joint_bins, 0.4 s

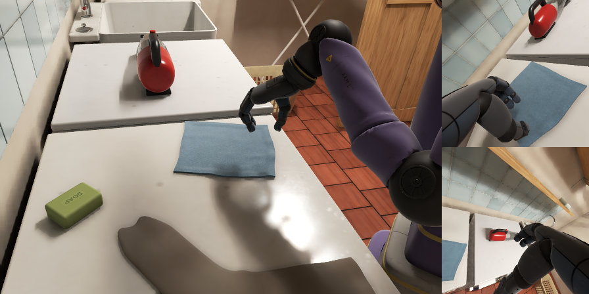R joints 121 5 -85 82 -99 93 -103, 485 37 479, 0 0 -100, 100 0 0, 83, tips 17 -11 104, 26 92 107, 7 92 107. L joints 19 28 -34 119 3 -98 61, 435 221 89, -4 -3 -100, -91 -40 4, 36, tips 17 -15 105, 26 -66 106, 7 -66 106. Torso joints 441. Camera 192 811 452, 42 -72 -56, -85 -52 4

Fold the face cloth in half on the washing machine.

128 128 128 128 128 128 128 255 128 128 128 128 128 128 128 128 128 126 102 110 106 99 128 148 113 128 128 128 128 128 128 128 128 128 128
